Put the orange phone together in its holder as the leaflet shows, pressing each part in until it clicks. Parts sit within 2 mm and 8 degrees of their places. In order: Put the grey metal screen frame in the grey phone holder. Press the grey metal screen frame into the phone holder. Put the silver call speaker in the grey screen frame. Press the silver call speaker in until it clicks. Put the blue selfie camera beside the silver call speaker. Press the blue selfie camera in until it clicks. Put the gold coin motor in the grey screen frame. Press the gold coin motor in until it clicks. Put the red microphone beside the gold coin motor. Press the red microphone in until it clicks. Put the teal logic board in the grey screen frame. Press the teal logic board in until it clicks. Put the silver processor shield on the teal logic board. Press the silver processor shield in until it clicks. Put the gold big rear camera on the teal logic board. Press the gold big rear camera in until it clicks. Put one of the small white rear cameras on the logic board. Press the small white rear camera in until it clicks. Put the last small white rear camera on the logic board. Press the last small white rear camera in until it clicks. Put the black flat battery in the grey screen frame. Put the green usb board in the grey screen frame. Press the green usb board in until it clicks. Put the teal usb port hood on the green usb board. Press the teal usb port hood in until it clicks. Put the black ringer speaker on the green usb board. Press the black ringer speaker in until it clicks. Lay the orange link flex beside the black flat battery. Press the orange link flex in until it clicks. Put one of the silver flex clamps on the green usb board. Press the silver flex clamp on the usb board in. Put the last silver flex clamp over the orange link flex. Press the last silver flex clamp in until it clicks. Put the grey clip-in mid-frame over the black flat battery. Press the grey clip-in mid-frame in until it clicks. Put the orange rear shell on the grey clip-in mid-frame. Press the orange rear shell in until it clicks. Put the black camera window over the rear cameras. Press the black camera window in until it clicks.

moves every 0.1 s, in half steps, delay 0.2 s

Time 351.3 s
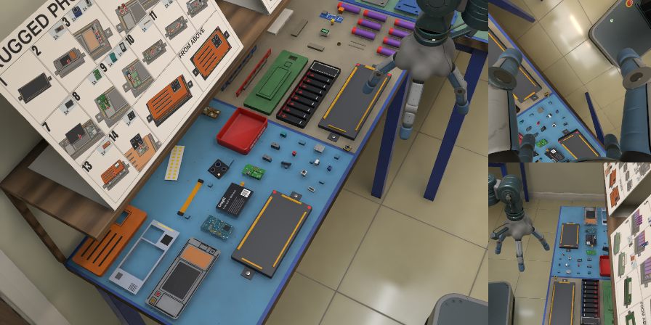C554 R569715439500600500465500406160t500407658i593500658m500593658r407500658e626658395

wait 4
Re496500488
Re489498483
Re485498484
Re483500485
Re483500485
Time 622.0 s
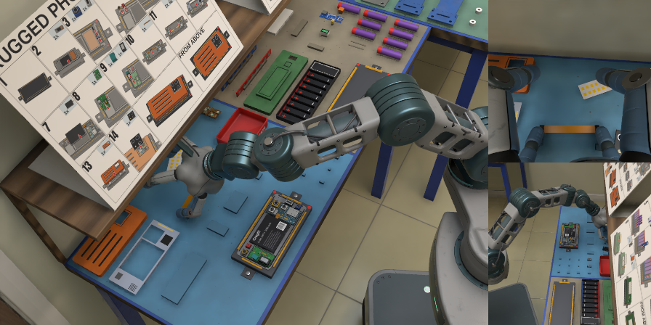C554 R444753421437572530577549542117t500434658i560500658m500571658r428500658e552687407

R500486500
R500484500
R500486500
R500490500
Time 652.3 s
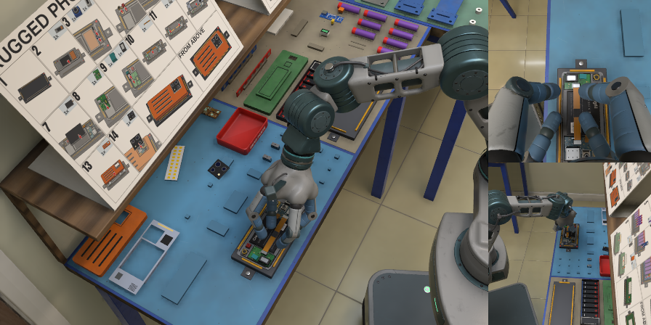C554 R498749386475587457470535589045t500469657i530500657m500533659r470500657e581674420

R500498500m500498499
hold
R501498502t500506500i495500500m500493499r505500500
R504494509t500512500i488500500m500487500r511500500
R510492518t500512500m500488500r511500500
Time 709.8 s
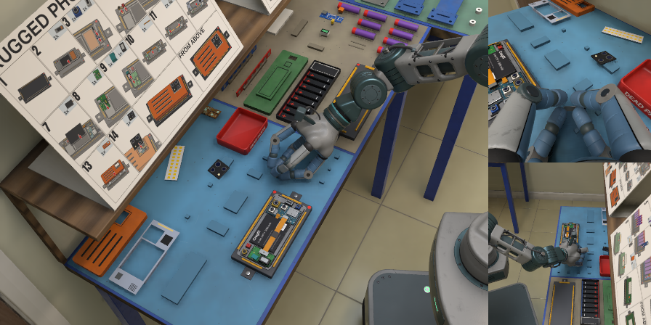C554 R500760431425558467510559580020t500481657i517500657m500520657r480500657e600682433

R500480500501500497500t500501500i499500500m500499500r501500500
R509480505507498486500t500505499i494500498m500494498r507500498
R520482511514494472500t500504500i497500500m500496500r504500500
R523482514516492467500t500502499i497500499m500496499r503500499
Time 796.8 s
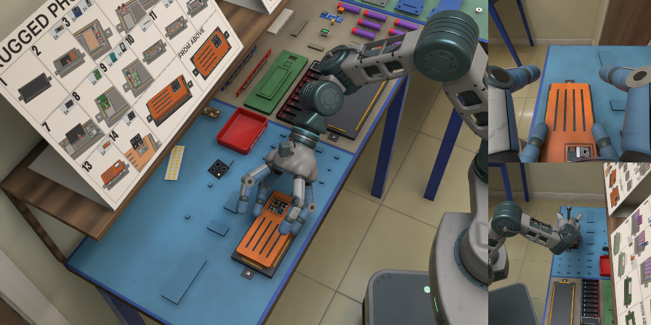C554 R495747392457552426457560567108t500435658i565500657m500562658r439500658e576678435

Rm500503500r496500500
R500498500r498500500
Rr501500500
Rm500499500r503500500
hold
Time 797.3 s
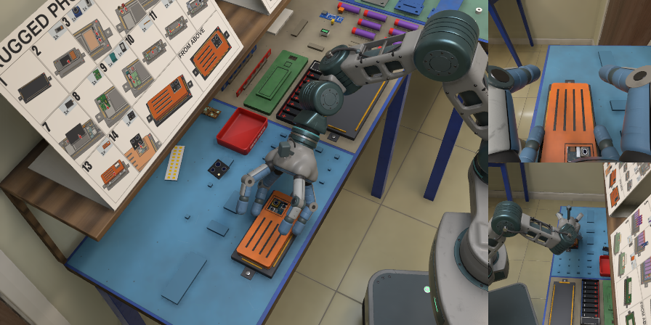C554 R495747392457552426457560567113t500435658i565500657m500567658r431500657e576678435

hold
R500496500
R500490500
R500486500
R500484500t500506500i494500500m500495500r507500500
R500486500t500512500i488500500m500488500r513500500
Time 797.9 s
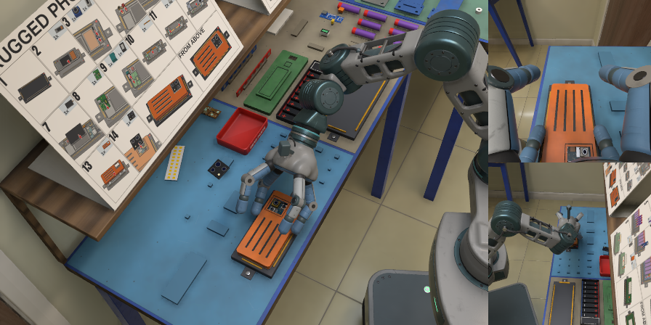C554 R495746392457552426457560567112t500435658i565500657m500566658r434500657e577678435

R500490500t500512500i488500500r513500500
R499494498t500512500i488500500m500488500r512500500
Rt500512500i488500500m500488500r512500500
Rt500512500i488500500m500488500r512500500
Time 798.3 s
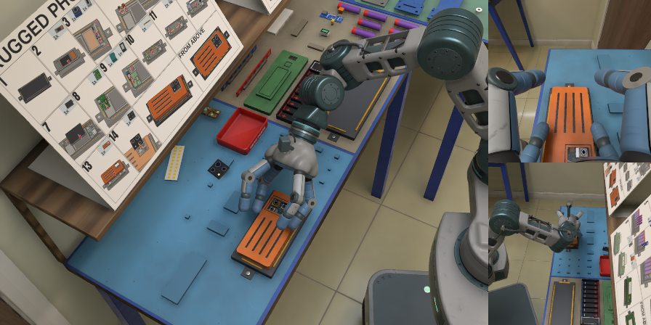C554 R495743392457552426457560567093t500445658i556500657m500557658r444500657e578677435

R500502500503500497500t500513500i488500500m500488500r512500500
R500514500516500491500t500513500i488500500m500487500r512500500
R499524498530500483500t500513500i488500500m500487500r512500500
R498528496536500478500t500506500i488500500m500487500r512500500
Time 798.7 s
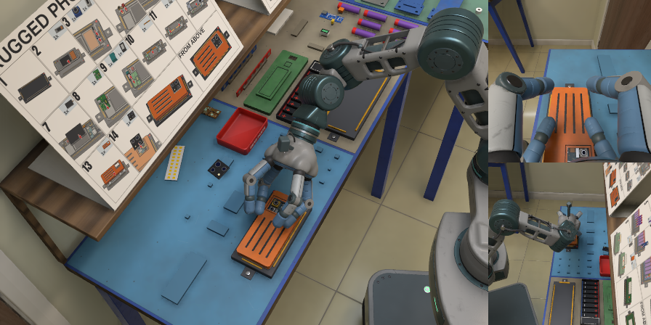C554 R495743392458553426457560568064t500460658i542500657m500544658r458500657e578676434

R499526498537500480500t500506500i495500500m500494500r505500500
R500520500523500488500t500503500i495500500m500494500r505500500
R500516500509500496500t500503499i497500499m500496499r503500499
R500514500t500507497i490500496m500489496r510500496
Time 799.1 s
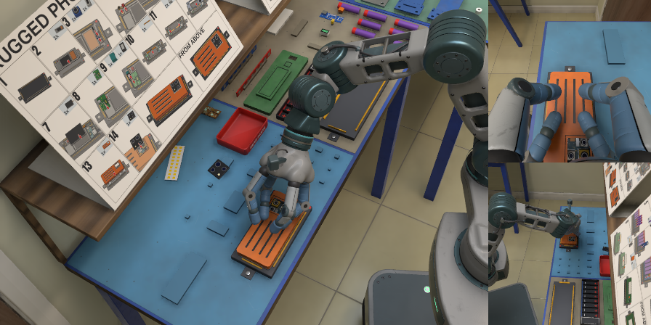C554 R495750392467574441464548580039t500472658i530500657m500530658r471500657e577673428

R499510498t500500499i498500500m500499500r501500500
R500508500t500498501r499500501
R501508502r497500502
R501510502
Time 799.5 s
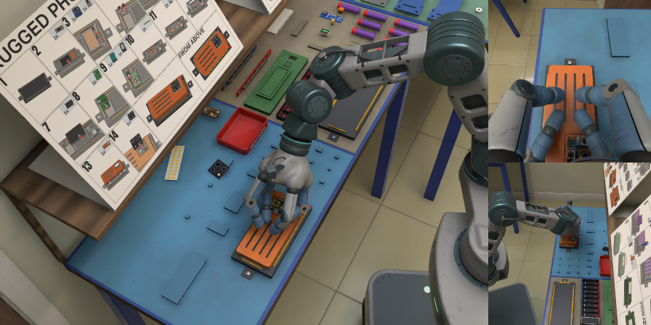C554 R495753392468577444465545582026t500477656i523500655m500522656r477500655e577673427

R501512502
Rm500504501r496500502
R501508502t500494500i506500500m500511502r489500502
R501494502t500482500i518500500m500527501r473500502
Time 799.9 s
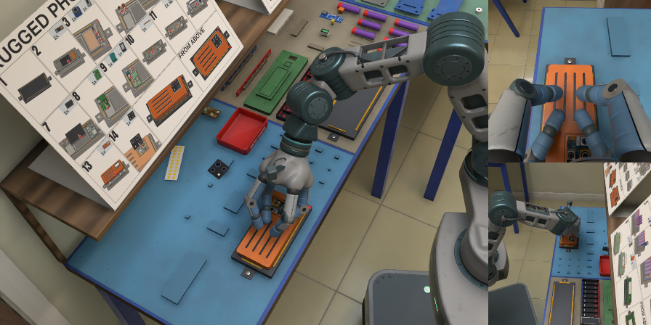C554 R495753392468576444465545582030t500474658i526500657m500523656r477500656e577673427

R501480502t500473500i529500500m500544500r460500501
R500472500t500470500i535500500m500553497r444500496
R500474500t500476500m500548495r448500494
R500484500r466500495
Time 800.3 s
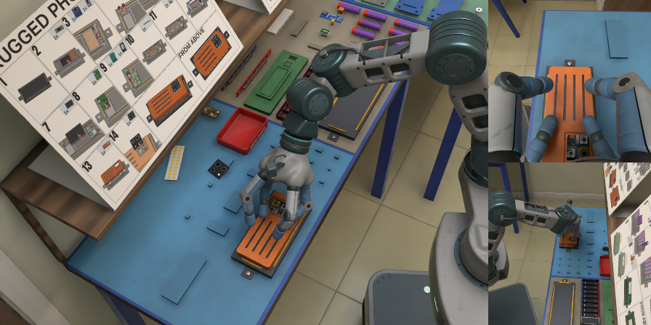C554 R495750392468577444465545582077t500452658i547500658m500548657r453500657e577672427

Rm500500501r500500501
Rm500486504r515500504
Rm500484504r517500504
R497498503500504500500t500505499i494500500m500489502r511500502
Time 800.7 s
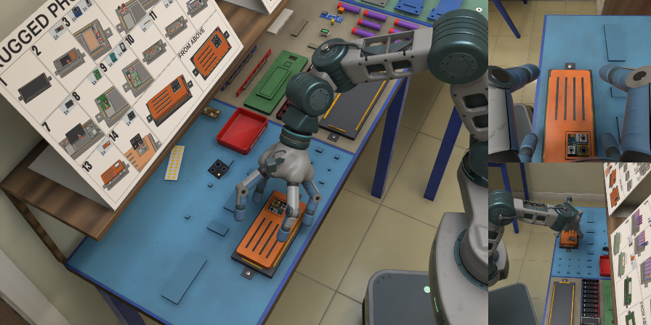C554 R495747392468577444465545582128t500433658i566500657m500580654r419500654e578671427

R489494515500518500500t500511500i488500500m500486501r515500501
R480490530502538499500t500511500i488500500m500487501r513500501e529494492
R468492548503558497500t500512500i488500500m500488500r512500500e544492486
R459494561503572497500t500512500i488500500m500488500r512500500e537484480
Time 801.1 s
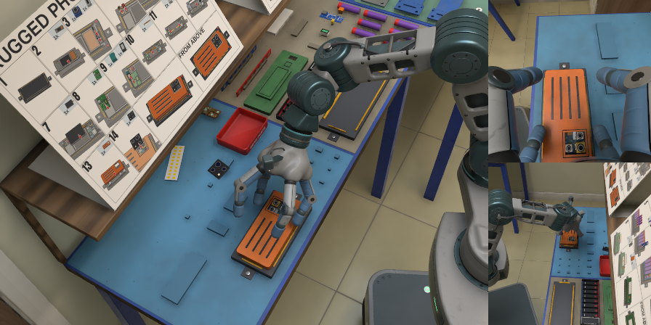C554 R493746395463577448473545585103t500441658i559500658m500563657r437500657e579671427

R454498565502580499500t500512500i488500500m500488500r512500500e527484478
R452504566504582498500t500512500i488500500m500488500r512500500e513492475
R455504567503582497500t500511500i488500500m500488500r512500500
R450506567503582497500t500506500i495500500m500488500r512500500
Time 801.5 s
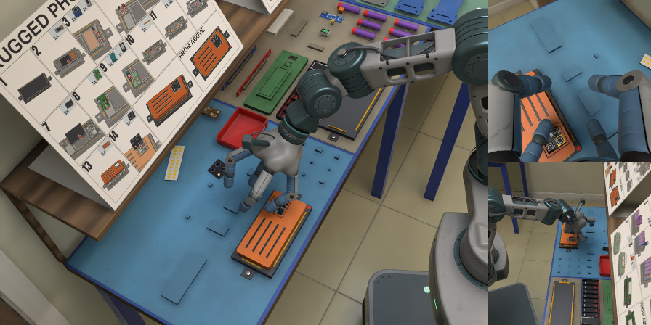C554 R484746408444579474522544587074t500455658i545500658m500549658r451500658e586668423

R449508565503582497500t500504500i495500500m500494500r506500500
R449508565501582497500t500501500i499500500m500498500r502500500
R448510568501582497500t500505498i493500498m500495498r505500498
R451514564501580497500t500501500i499500500m500498500r502500500
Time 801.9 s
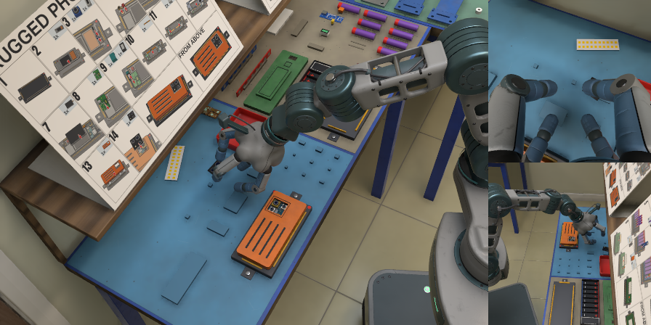C554 R474747424442581510569542559054t500464658i537500658m500537658r463500658e580669418

R460514549501564497500
R473512533502544499500t500498501
R485506517502524499500
hold
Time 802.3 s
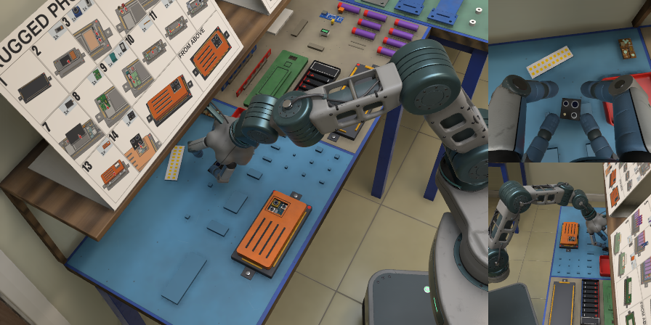C554 R464750437456582536590541517051t500465658i535500657m500535658r465500657e562674413

hold
hold
R496516495513500486500
R492530492523500473500
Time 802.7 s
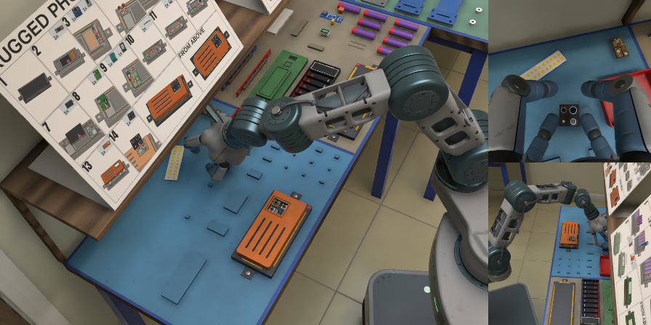C554 R464751438459582539591541511051t500465658i535500657m500535658r464500658e557675412

R492534491519500479500
R499528498
R503520503e497512499
R500514500e501514502
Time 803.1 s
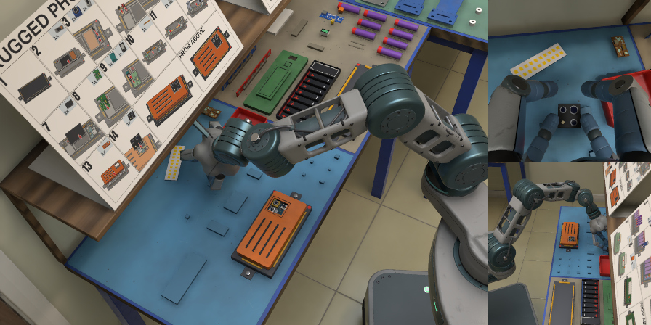C554 R463756437469582549595527515051t500465658i535500658m500535658r464500658e547679406

R499510498e500506500
hold
R500506500
Rt500506500i494500500m500494500r505500500
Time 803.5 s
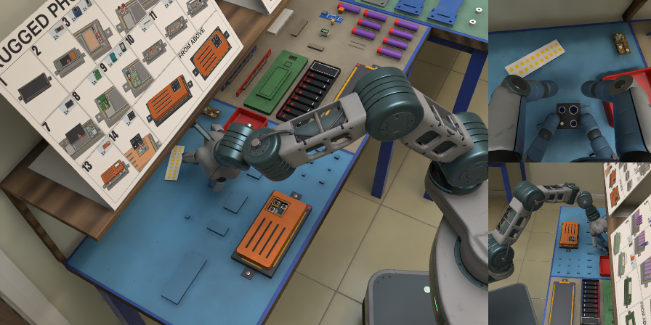C554 R463758437469581549595527515051t500465658i535500658m500535658r466500657e547681406

Rt500502500i498500500m500498500r501500500
Rt500505498i493500498m500493498r507500498
Rt500506497i490500496m500490496r510500496
Rt500507497i489500496m500488496r512500496
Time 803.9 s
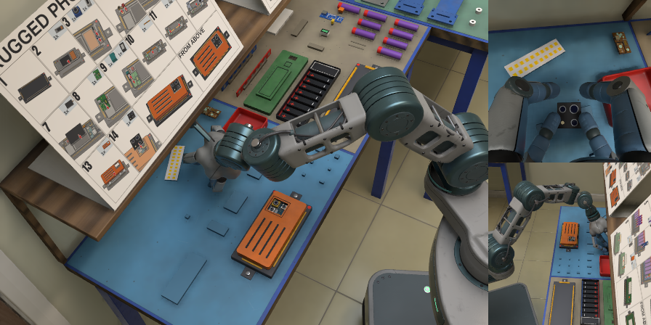C554 R463759437470582549595527515045t500468658i532500657m500532657r468500657e547681406

hold
hold
Ri499500499
hold
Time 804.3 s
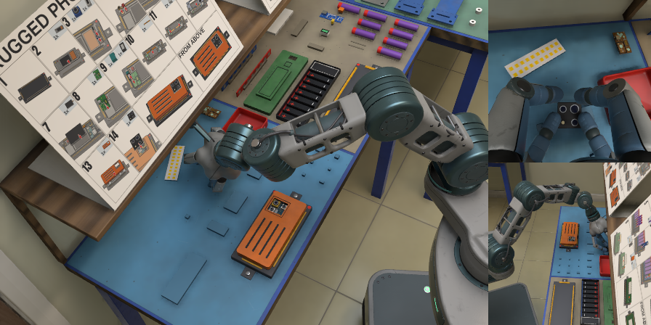C554 R463759437469582549595527515036t500475654i521500653m500531657r469500657e547681406

hold
R498500501
R498494501498500501500
R500482500494500507500
R503470501489500515500m500490496
R503468501486500519500
R501470502485500517500
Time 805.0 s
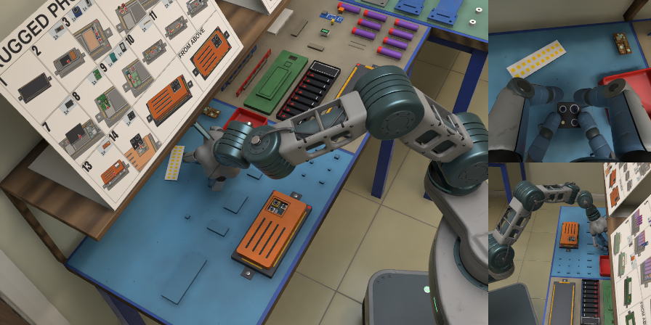C554 R463757437468582547595529514036t500475654i521500653m500531657r468500657e548680407

R500482500
hold
R500500500498500501500
hold
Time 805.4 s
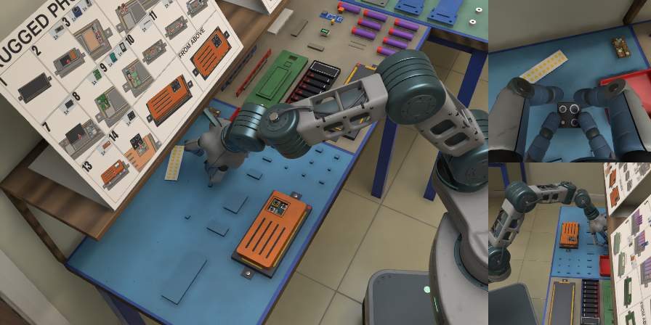C554 R463751437459582541591540511036t500475654i521500653m500531657r468500657e556677411

hold
hold
R517494484500496500500
R538486467500492500500
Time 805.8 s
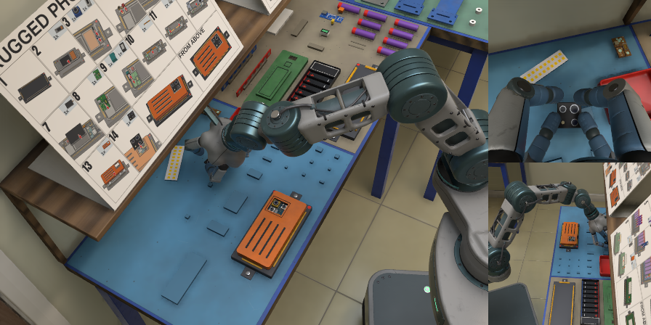C554 R463751437458582540591541511036t500475654i521500653m500531657r468500657e556677411

R561482448500488500500
R573484436499486498500
R580486432499486498500
R581492431499486498500
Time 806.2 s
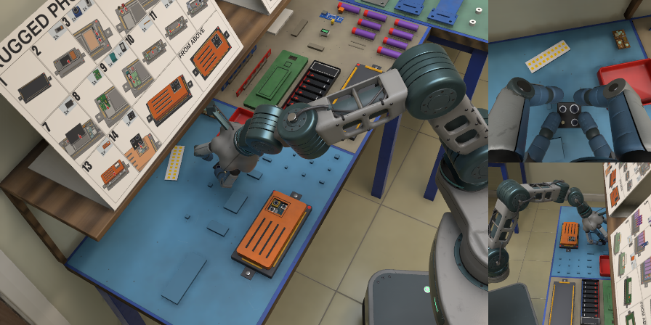C554 R470749431456581538590541516036t500475654i521500653m500531657r468500657e565673410

R581500431499486498500
R576506433499486498500
R560512446499488498500
R540516466499492498500
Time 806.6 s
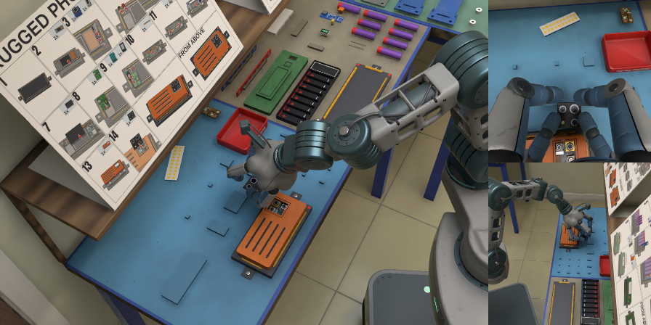C554 R488747415452581533587541526036t500475654i521500653m500530657r468500657e581667409

R519512483
hold
hold
R500500500
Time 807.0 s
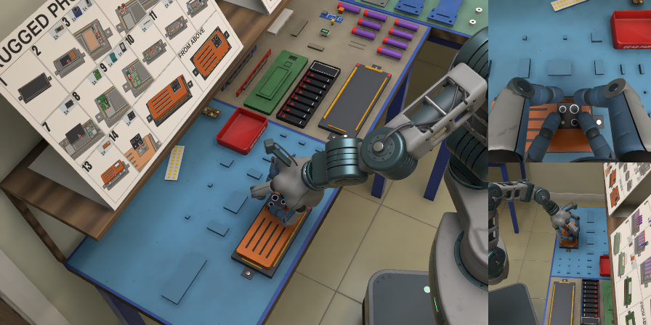C554 R497750407450582530586541531036t500475654i521500653m500530657r468500657e587665410

hold
R500502500
R500506500
R500510500
R500508500
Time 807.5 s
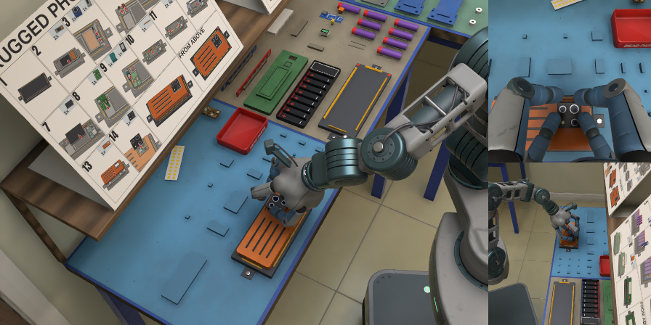C554 R497750407451582529586541531036t500475654i521500653m500530657r468500657e587665410

R500506500
R500504500
Rt500498501i502500501m500492497r510500496
Rt500494502i508500503m500497499r504500498
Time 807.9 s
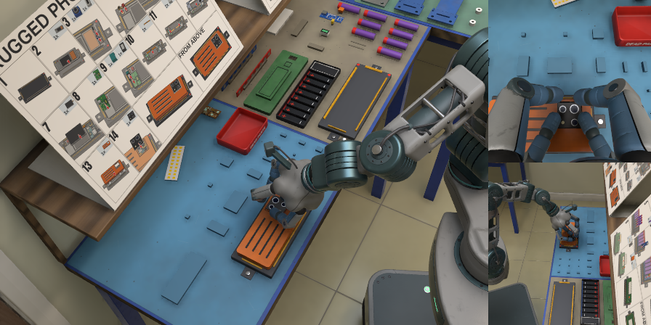C554 R497752407451582529586541531036t500475654i521500653m500530657r468500657e587665409

Rt500490503i514500504m500504500r497500500
Rt500490503i514500504m500506501r495500501
Rt500493501m500507501r494500501
Rm500504501
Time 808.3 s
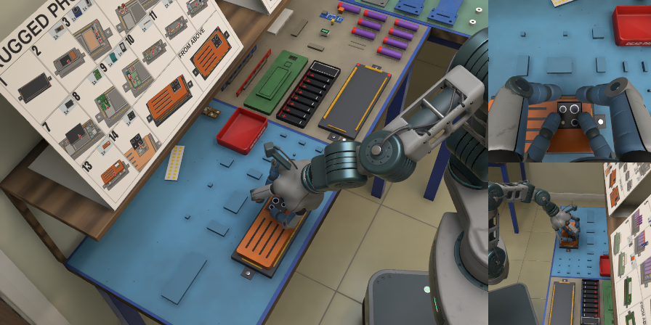C554 R497752407451582529586541531042t500470656i527500655m500531657r468500657e586666409

R500502500i502500500
hold
Rm500502500
R500500500
Rr497500500
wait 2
Rm500502501
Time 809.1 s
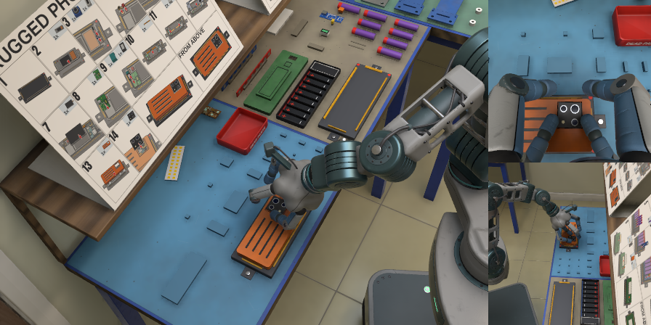C554 R497752407451582529586541531055t500463657i537500657m500537657r463500657e587665409

hold
Rr498500501
hold
R500498500r499500501
R500494500
R500488500t500490500i510500500m500511500r489500500
R500482500m500509500r491500500
R500480500t500512500i488500500m500487499r513500499
R500486500t500512500i488500500m500487500r513500500
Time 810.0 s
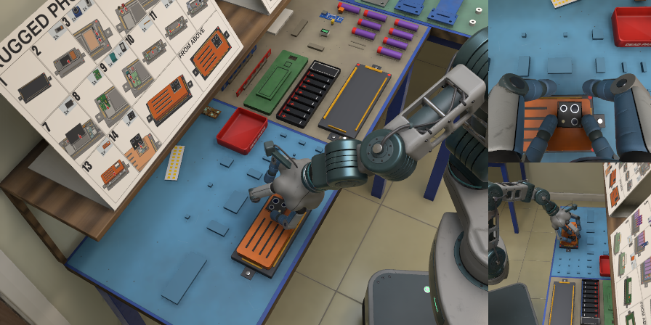C554 R497750407451582529586541531061t500460657i539500657m500540658r460500658e587665409

R500492500t500513500i487500500m500487500r513500500
Rt500502499i498500499m500498499r502500499
Rt500505499i493500498m500493498r507500498
Rt500505500i495500500m500494500r506500500
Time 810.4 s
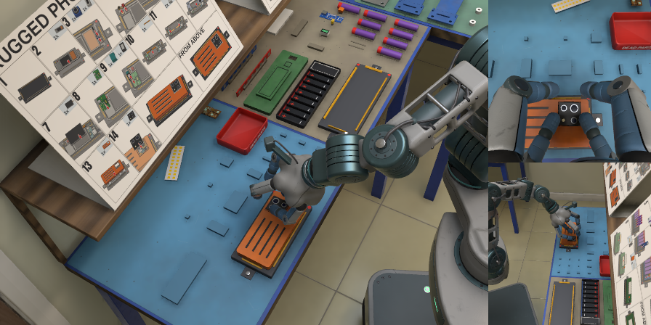C554 R497747407451582529586541531045t500468658i532500658m500532658r468500658e588665410

R501506497500504500500t500504500m500496500r504500500
R505514496500506500500t500503501i497500501m500497501r503500501
R505518496500506500500t500503499i496500498m500496498r504500498e495508487
R502516499t500499500i499500500m500499500r501500500e496508486
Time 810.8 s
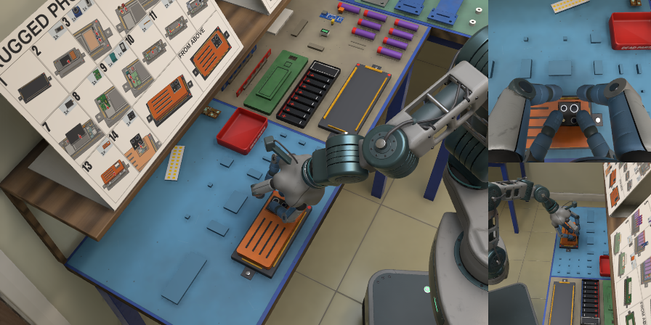C554 R497748407451582530586541530034t500474657i526500657m500526657r473500657e588665410

R503514501t500501500r501500500e499506492
R500510500500500500500t500500501e498504496
R500508500e498504496
hold
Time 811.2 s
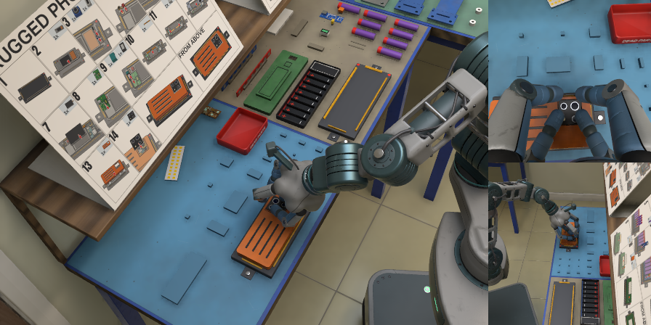C554 R498751406452582531587541528031t500475657i524500657m500524657r475500657e587666408

R500502500500498500500
R500502500500494500500
R500502500500492500500
R498502501500492500500r499500501
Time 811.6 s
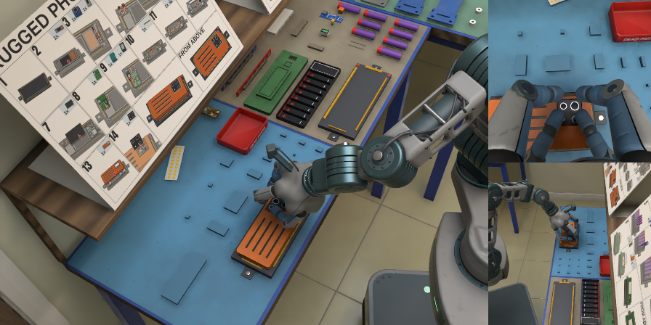C554 R498752406452582531587540528030t500475658i525500657m500524657r476500657e587667407

R498502501500498500500m500500501
R499502498500504500500
R501502497
R502504499500498500500
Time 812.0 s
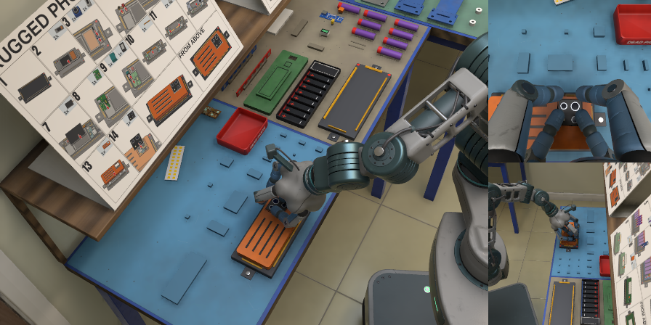C554 R498752406451582529586540532030t500475658i525500657m500524657r476500657e588666408

R501504502m500502501r498500501
R499504503500502500500
R498506501r497500501
R500506500m500503501
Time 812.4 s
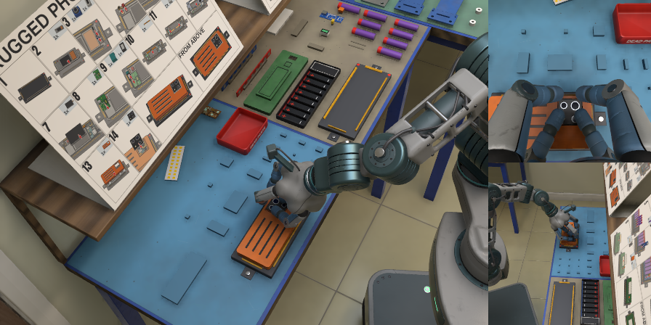C554 R498752406450582529586541531028t500475658i525500657m500523657r477500657e588666408

R500510500
R502512499m500504501r496500501
R502512499
R502512499r495500502
